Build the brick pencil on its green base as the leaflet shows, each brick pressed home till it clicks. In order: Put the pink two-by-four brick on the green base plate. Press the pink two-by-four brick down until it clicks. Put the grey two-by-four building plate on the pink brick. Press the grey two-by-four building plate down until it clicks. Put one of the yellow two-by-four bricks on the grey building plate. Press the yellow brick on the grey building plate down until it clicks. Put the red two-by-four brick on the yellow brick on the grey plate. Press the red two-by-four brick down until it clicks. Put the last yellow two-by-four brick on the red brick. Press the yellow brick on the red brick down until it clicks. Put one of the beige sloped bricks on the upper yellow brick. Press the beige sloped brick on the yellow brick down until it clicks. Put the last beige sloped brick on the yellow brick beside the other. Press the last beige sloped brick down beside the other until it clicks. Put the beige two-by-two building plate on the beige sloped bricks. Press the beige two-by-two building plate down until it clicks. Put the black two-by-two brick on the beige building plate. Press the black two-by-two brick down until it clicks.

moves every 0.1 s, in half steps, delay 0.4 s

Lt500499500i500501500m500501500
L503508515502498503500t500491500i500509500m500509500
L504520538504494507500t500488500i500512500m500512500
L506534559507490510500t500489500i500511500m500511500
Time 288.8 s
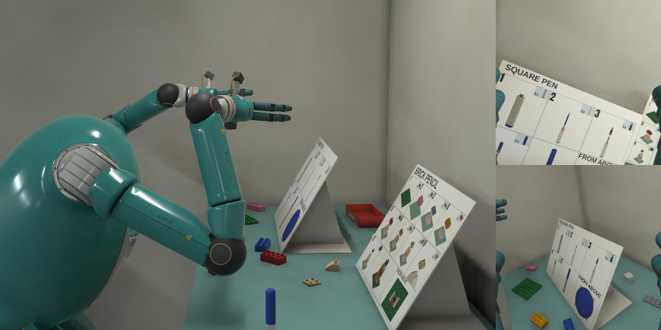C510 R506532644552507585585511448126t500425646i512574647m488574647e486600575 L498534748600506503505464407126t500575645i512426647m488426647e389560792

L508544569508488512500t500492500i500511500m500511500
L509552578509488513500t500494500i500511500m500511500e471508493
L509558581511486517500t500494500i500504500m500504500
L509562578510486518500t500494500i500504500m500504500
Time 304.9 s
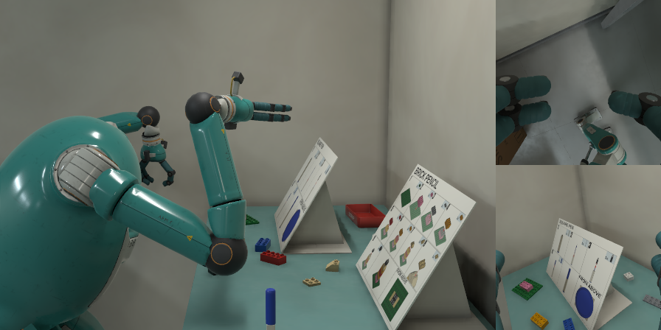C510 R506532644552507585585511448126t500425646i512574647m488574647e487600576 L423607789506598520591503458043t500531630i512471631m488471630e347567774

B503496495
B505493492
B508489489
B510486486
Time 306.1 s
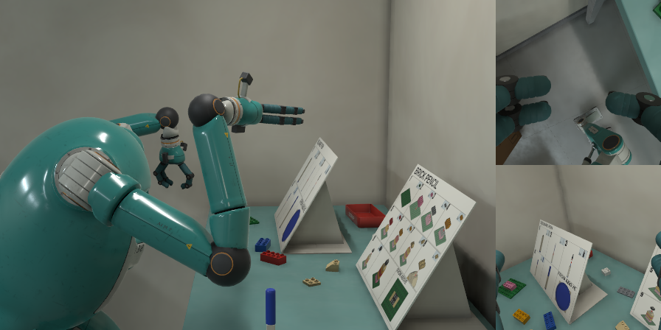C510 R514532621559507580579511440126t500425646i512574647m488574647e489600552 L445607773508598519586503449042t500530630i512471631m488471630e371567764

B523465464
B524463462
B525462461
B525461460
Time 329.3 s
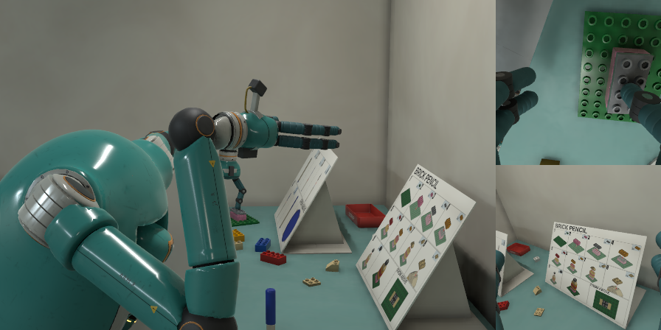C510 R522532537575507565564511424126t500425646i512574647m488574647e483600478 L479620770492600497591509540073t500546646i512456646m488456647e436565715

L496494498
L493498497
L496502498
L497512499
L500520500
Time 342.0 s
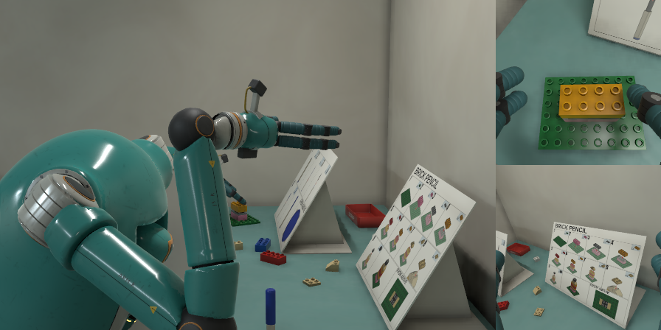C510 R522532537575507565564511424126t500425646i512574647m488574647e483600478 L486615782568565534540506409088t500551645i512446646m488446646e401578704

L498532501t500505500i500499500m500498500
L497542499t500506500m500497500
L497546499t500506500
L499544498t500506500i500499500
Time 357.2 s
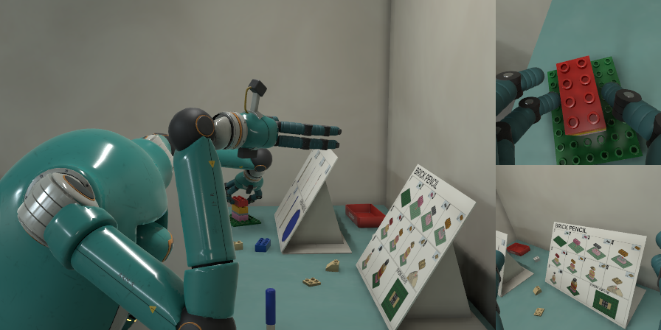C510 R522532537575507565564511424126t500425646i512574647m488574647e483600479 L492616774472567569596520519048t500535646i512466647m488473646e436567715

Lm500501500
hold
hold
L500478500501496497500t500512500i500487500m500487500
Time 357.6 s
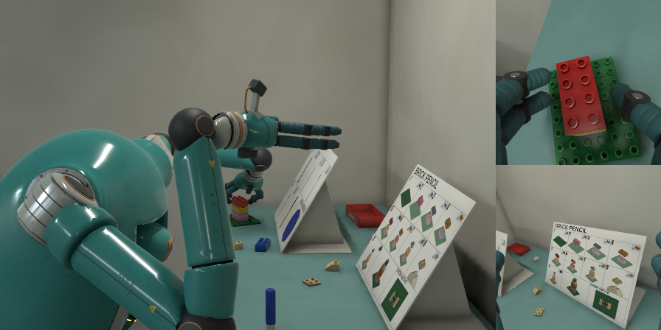C510 R522532537575507565564511424126t500425646i512574647m488574647e483600479 L492616774472567569596520519049t500535646i512469647m488468647e436567715

L496458498502492492500
L475466488504486485500e473480499
L455486480508480480500e453486495
L453500481508478480500e452490494
L463508484508482483500e465492495
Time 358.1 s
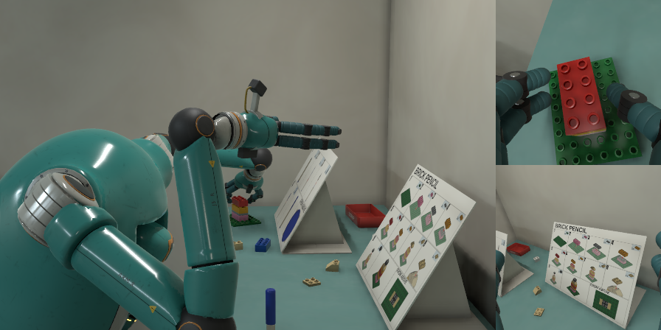C510 R522532537575507565564511424126t500425646i512574647m488574647e483600479 L492613774472567569596518521059t500539646i512463647m488463647e435566715

L482514491505490489500e482490498
L493522497e497502499
L500524500
L500528500
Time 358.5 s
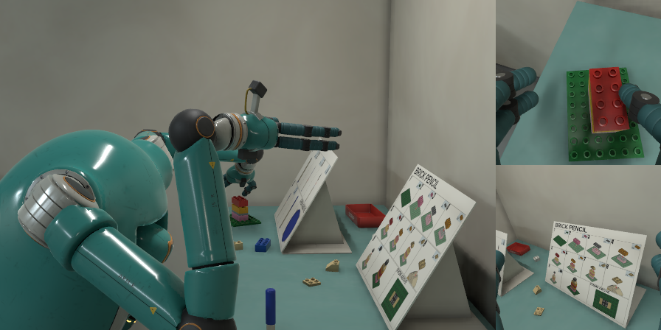C510 R522532537575507565565511424126t500425646i512574647m488574647e483599478 L483610770473567569594503534071t500545646i512456647m488456647e426563714

L499536498
L497540499495500503500
L498540501
L500532500
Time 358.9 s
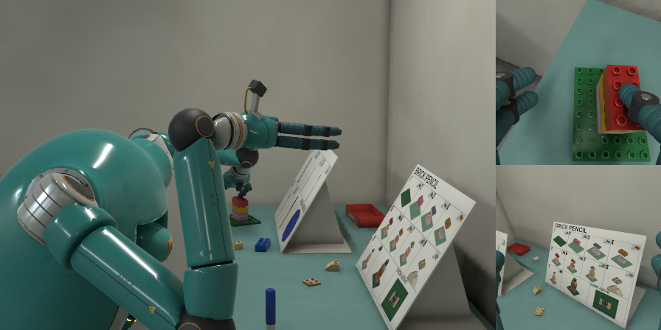C510 R522532537575507565564511424126t500425646i512574647m488574647e483600479 L482613769473566570593498537072t500545646i512456647m488456647e425564714

L500512500
L501492502
L501490502
Lt500501500
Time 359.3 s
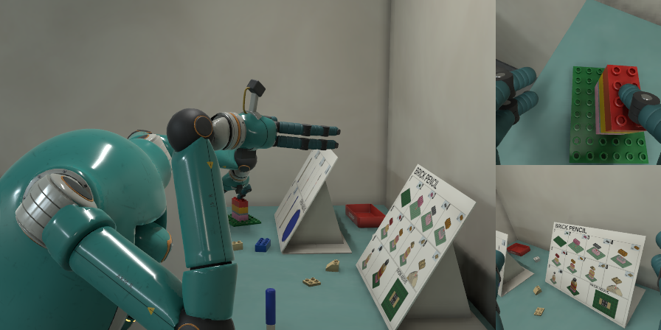C510 R522532536575507565565512424126t500425646i512574647m488574647e483600479 L482614769475565572592494538071t500544645i512456647m488456647e424565714

hold
hold
L503472501498502501500
L509440499497506502500
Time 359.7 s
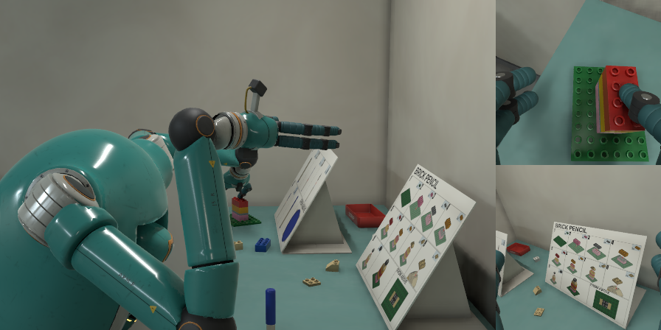C510 R522532537575507565564511424126t500425646i512574647m488574647e483600478 L482613769473567569593499537072t500545646i512456647m488456647e425563714

L518422498494514506500
L527414497494524509500
L528412495492530510500
L528416495491532511500
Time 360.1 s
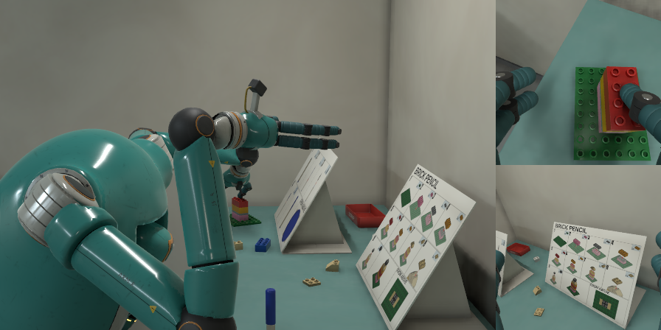C510 R522532537575507565564511424126t500425646i512574647m488574647e483600479 L482609769473568569593500536072t500546646i512456647m488456647e425561714

L525422498493534512500t500499500
L522426497496534512500
L518430498498534511500
L516434499498534511500
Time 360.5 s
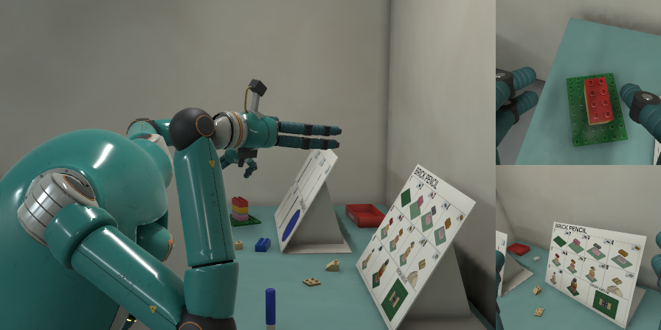C510 R522532537575507565564511424126t500425646i512574647m488574647e483600479 L488590768482570569598508518072t500546646i512456647m488456647e425554714

L510438501501534512500e493494497
L510440501501536512500e498512501
L506444501502536511500
L502446503505534511500
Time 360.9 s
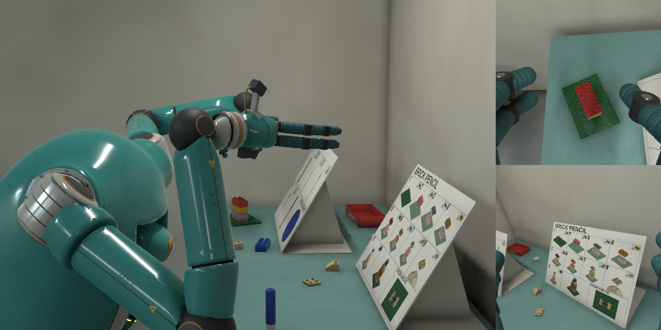C510 R522532537575507565564511424126t500425646i512574647m488574647e483600479 L493574768494571570598517492072t500545646i512456647m488456647e425549713

L498448501505534511500
L497450502507534510500
L493454504508534509500e487512499
L491458504508534509500e491524501
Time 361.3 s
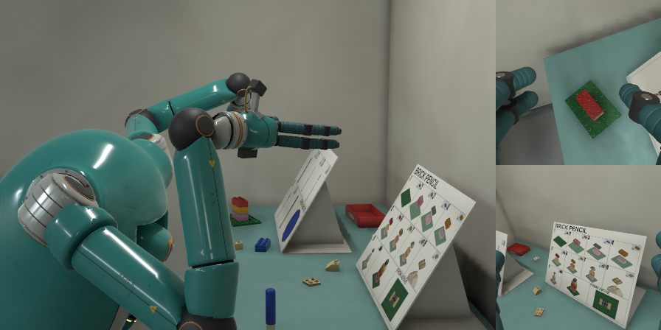C510 R522532537575507565564511424126t500425646i512574647m488574647e483600478 L495561768506571570591525466072t500545646i512456647m488456647e423549713

L489460505510534508500e484518498
L486464505509532506500
L489478502505520504500
hold
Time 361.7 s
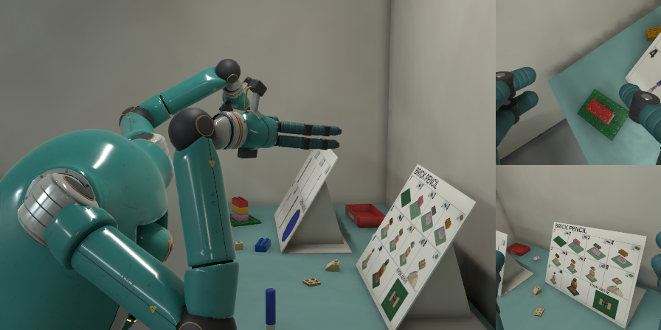C510 R522532537575507565564511424126t500425646i512574647m488574647e483600478 L494550768520568571577534446072t500545646i512456647m488456647e420550712

hold
hold
L500500500
B499501498
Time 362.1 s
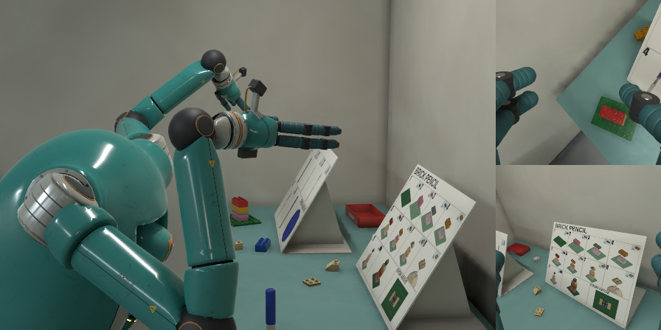C510 R522532537575507565564511424126t500425646i512574647m488574647e483600478 L492544769530566569564540435072t500545646i512456647m488456647e417551712

B496504495
B493509491
B490513488
B487516484
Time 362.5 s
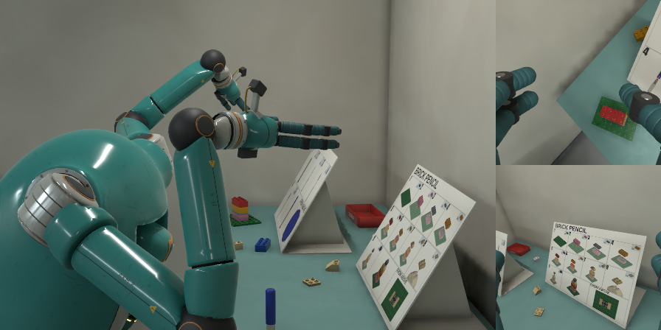C510 R522532537576507565564512424126t500425646i512574647m488574647e482600479 L493544769530565569564540435072t500545646i512456647m488456647e418551712

B484519481
B482522478
B479525475
B477527472
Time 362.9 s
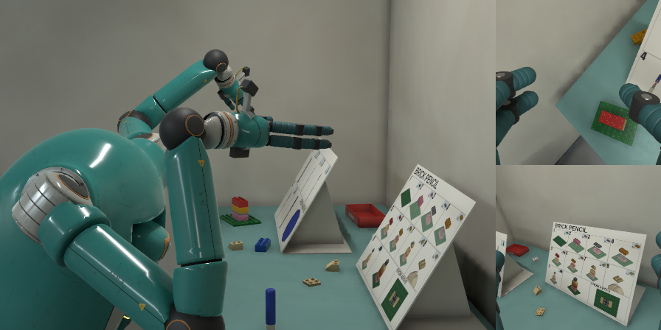C510 R518532539578507563562511422126t500425646i512574647m488574647e476600482 L496544772532566568562540432072t500545646i512456647m488456647e420551718

B476530470
B474532468
B472534466
B471536464
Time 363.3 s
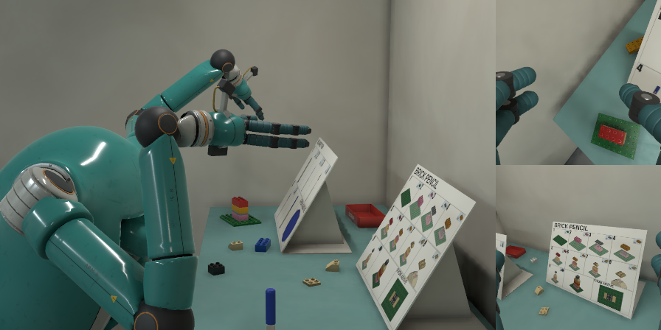C510 R508532544582507556556511418126t500425646i512574647m488574647e462600490 L504544778537566566557540428072t500545646i512456647m488456647e424551729

B470538462
B469539461
B469539461
B468540461
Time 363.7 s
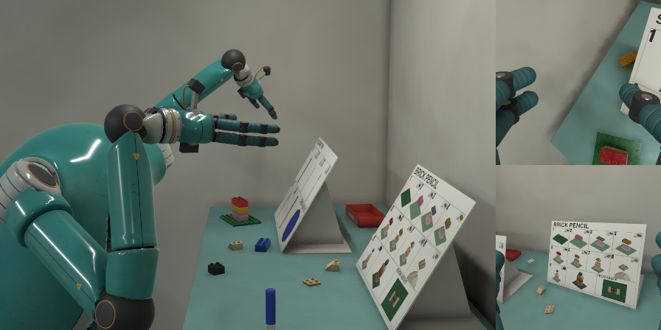C510 R496532552588507548547511412126t500425646i512574647m488574647e445600503 L516544785544565561549540423072t500545646i512456647m488456647e431551745

B468540461
B468540460
B469539461
B470538462
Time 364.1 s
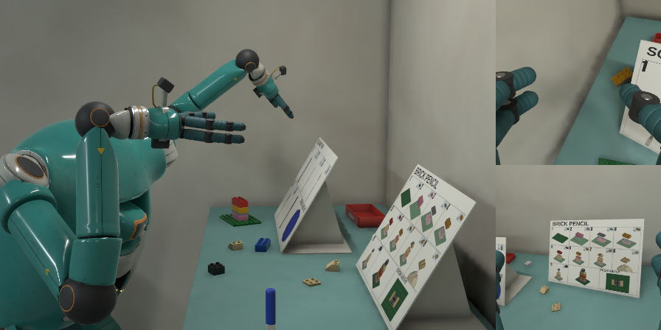C510 R484532562593507537536511407126t500425646i512574647m488574647e427600520 L531544791551566556540540417072t500545646i512456647m488456647e442551762

B471537464
B472535465
B473533467
B475531469
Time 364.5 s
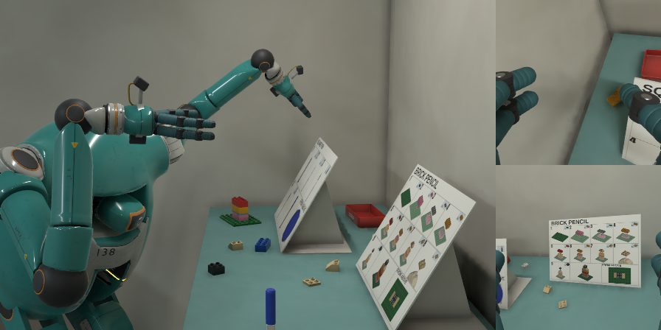C510 R472532574596507526525511404126t500425646i512574647m488574647e411600539 L547544796557566549529540413072t500545646i512456647m488456647e455551777

B477528472
B479525474
B481523477
B484520480
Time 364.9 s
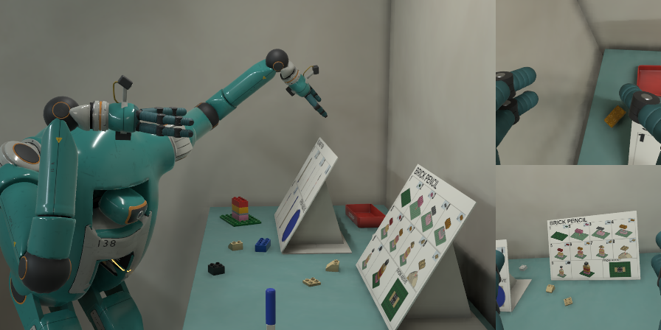C510 R463532587599507515514511402126t500425646i512574647m488574647e400600557 L562544799562566542519540410072t500545646i512456647m488456647e467551789

B487516483
B489513487
L501498497502500499500 B492510490
B495506494
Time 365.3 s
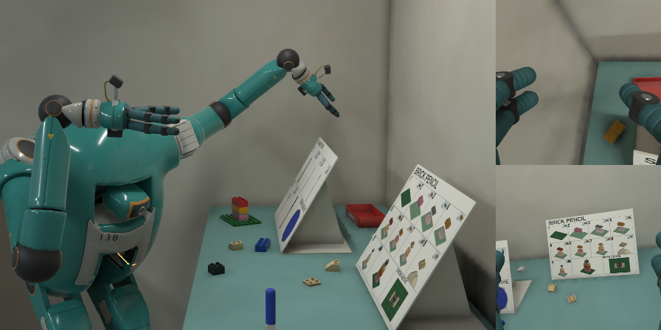C510 R459532594599507509508511401126t500425646i512574647m488574647e392600570 L571544800565566539514540409072t500545646i512456647m488456647e477551797

hold
hold
L498498497
hold
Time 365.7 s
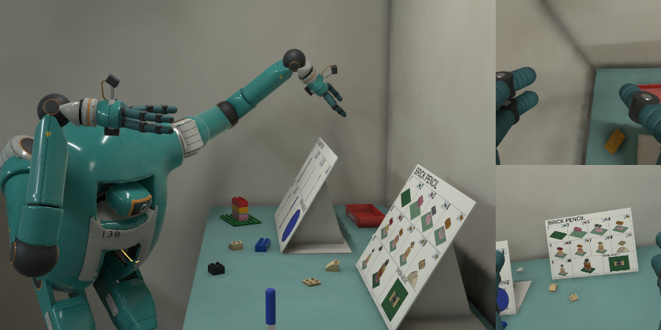C510 R457532598600507505504511401126t500425646i512574647m488574647e389600576 L575544800566565537511540409072t500545646i512456647m488456647e481551800

hold
hold
hold
L504500499503514505500
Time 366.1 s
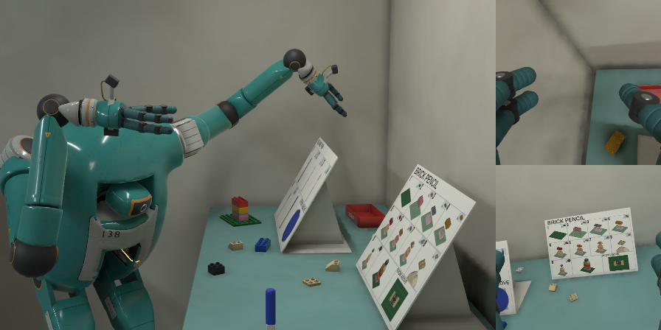C510 R457532598600507505505511401126t500425646i512574647m488574647e389600576 L575544800566565537511540409072t500545646i512456647m488456647e481551800

L512500499508528509500
L513502501509534510500
L508506502509534513500
L505508504508534516500
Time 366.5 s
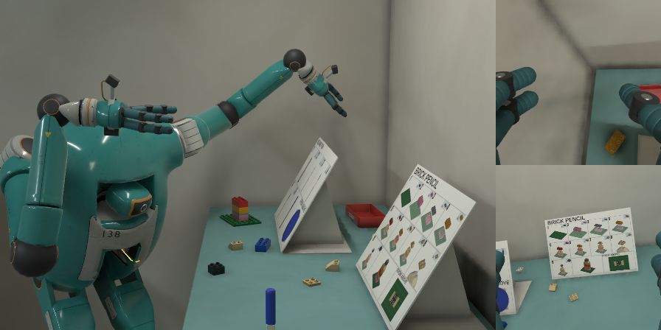C510 R457532598600507505505511401126t500425646i512574647m488574647e389600576 L575544800567566535507541409072t500545646i512456647m488456647e481551800

L504510502508534516500
L502516503507532517500
L499520506505532518500
L497524507503532519500
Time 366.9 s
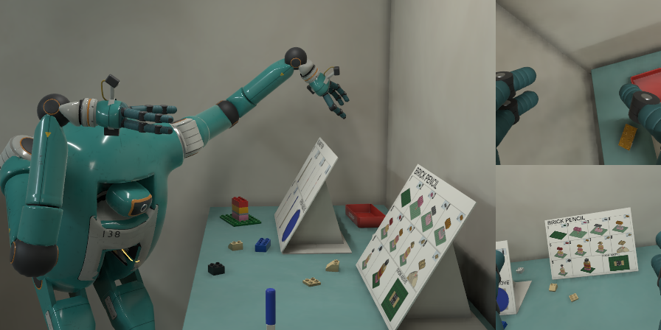C510 R457532598600507505505511401126t500425646i512574647m488574647e389600576 L577545800567571522480547414072t500545646i512456647m488456647e481550800

L496528508503530522500
L494534509504528524500
L491538508502528525500e520498491
L490546509501524526500
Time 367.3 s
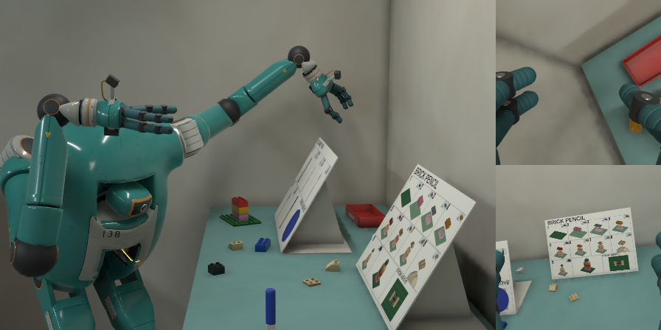C510 R457532598600507505505511401126t500425646i512574647m488574647e389600576 L577550800561579509453545424072t500545646i512456647m488456647e482549799

L487558509500522529500
L482570510499516534500
L481582508497510536500
L480594506499500534500
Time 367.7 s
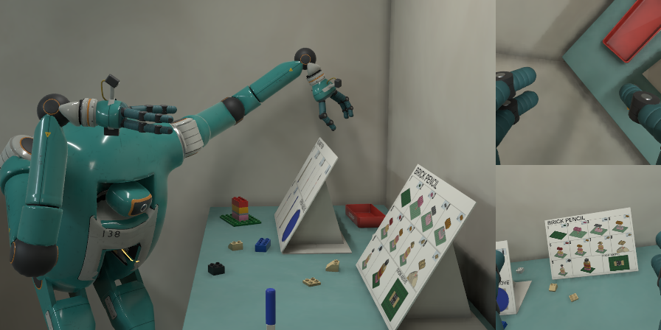C510 R457532598600507505505511401126t500425646i512574647m488574647e389600576 L575559802546589499431535437072t500545646i512456647m488456647e486548797

L479600505500490532500
L478602500500482529500e509534499
L480602499501474523500
L483598497502468518500
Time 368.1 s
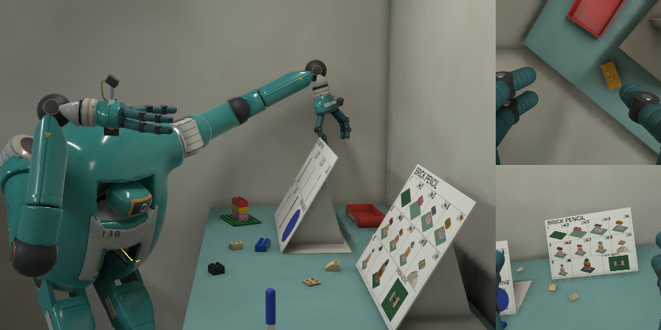C510 R457532598600507505505511401126t500425646i512574647m488574647e389600576 L571577804522597495420515442072t500545646i512456647m488456647e490549796

L487590495503466512500
L490584492503466508500
L491578494502468506500
L494566494499474503500
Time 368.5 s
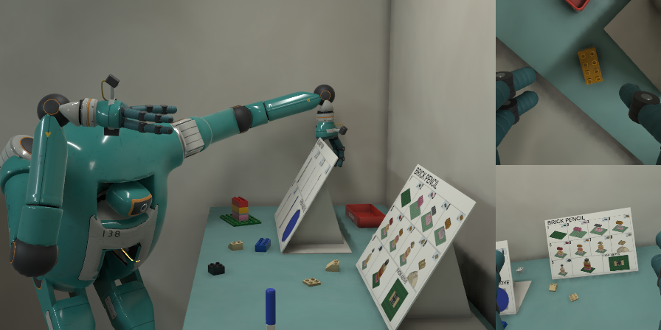C510 R457532598600507505505511401126t500425646i512574647m488574647e389600576 L566599803504600498430502428072t500545646i512456647m488456647e491556796

L497552495500484500500
L501528497
L500508500500498500500
hold
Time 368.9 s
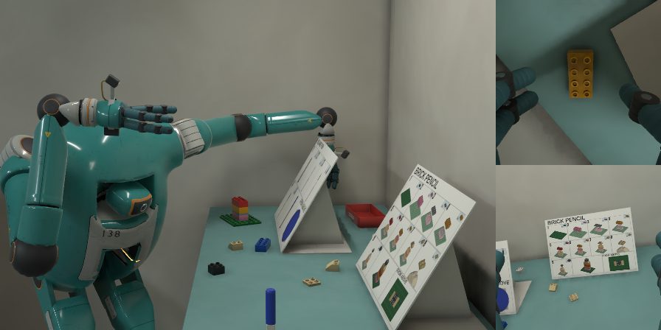C510 R457532598600507505505511401126t500425646i512574647m488574647e389600576 L564616802499600500449500414072t500545646i512456647m488456647e490563797

hold
L500500500
L498502501
L488516508499502498500
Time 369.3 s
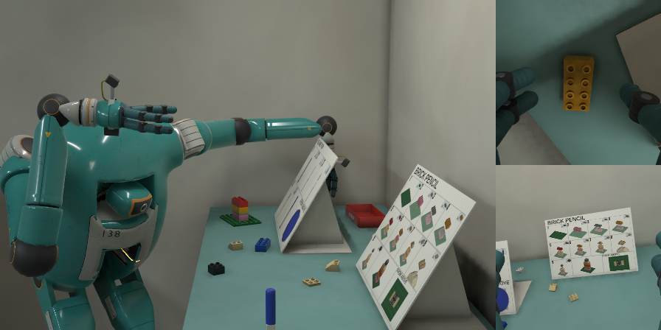C510 R457532598600507505505511401126t500425646i512574647m488574647e389600576 L564620802500600500451500413072t500545646i512456647m488456647e490564797

L478530515499504498500e473524511
L483536511
L495536503
L502528499
L500520500
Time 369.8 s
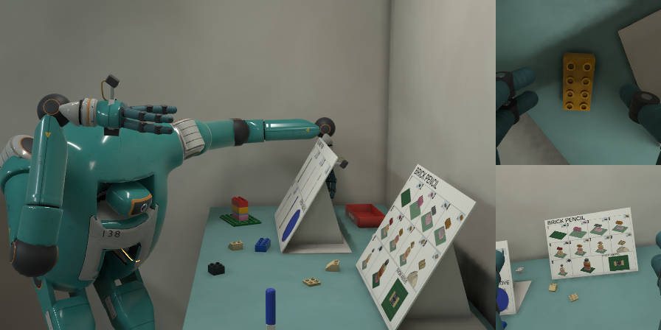C510 R457532598600507505505512401126t500425646i512574647m488574647e390600576 L561624804500600500450500413072t500545646i512456647m488456647e487567798

hold
L500504500
hold
hold
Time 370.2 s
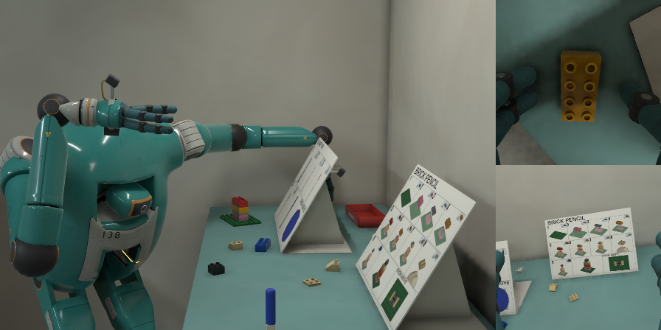C510 R457532598600507505505511401126t500425646i512574647m488574647e390600576 L561630804500600500450500414072t500545646i512456647m488456647e486570798

Lt500491500i500510500m500509500
Lt500483501i500513501m500512501
Lt500481500i500517499m500516499
Lt500482499i500516498m500516498
Lt500482498i500516498m500515498
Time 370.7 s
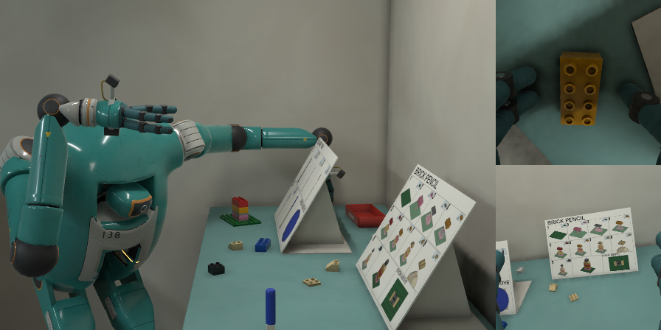C510 R457532598600507505505511401126t500425646i512574647m488574647e390600576 L561630804500600500450500413071t500545646i512456647m488456647e486570798

Lt500482497i500514498m500513498
Lt500482496i500514497m500513498
Lt500480494i500515496m500514497
hold
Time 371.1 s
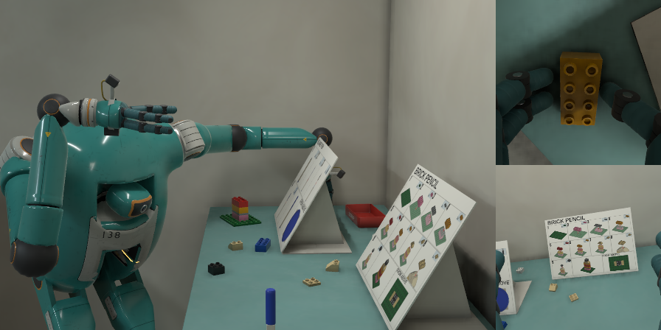C510 R457532598600507505505511401126t500425646i512574647m488574647e390600576 L561630804500600500450500414030t500523646i512475646m488475646e486570798

Li500516495
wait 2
L507480503500502500500
L517458508500506500500
L536446510500512500500
L556442511501516497500
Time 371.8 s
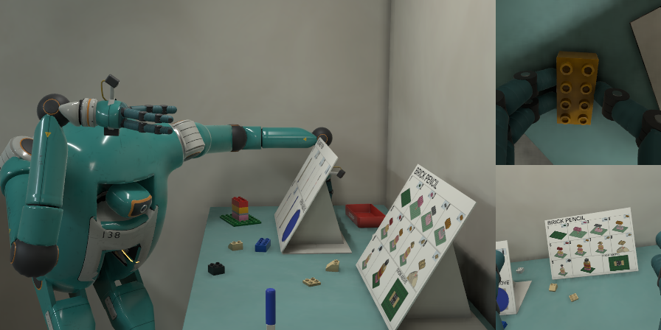C510 R457532598600507505505511401126t500425646i512574647m488574647e390600576 L561630804500600500450500414026t500519647i512477647m488476647e486570798

L565434504497518495500
L565426497496516493500
L557420484493510493500
L548416470491504490500
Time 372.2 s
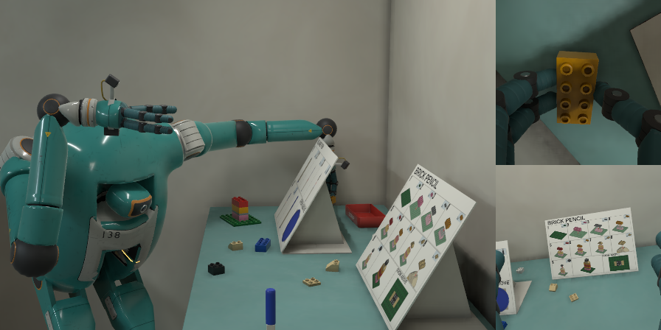C510 R457532598600507505505511401126t500425646i512574647m488574647e390600576 L568619806501600499443500418026t500519647i512477647m488476647e494564794

L533414459488500489500
L521416452486494490500
L511416444483490490500
L501418441482488491500
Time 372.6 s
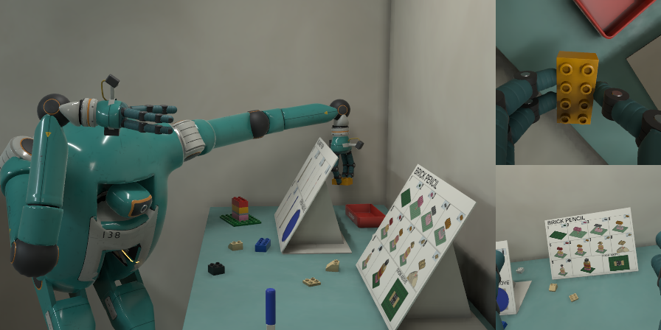C510 R457532598600507505504511401126t500425646i512574647m488574647e390600576 L581602802507600493437499423026t500519647i512477647m488476647e507555784

L493422440480484492500e486498514
L488424436480482492500
L485426435480482492500e481494518
L480430434481482493500e478490517
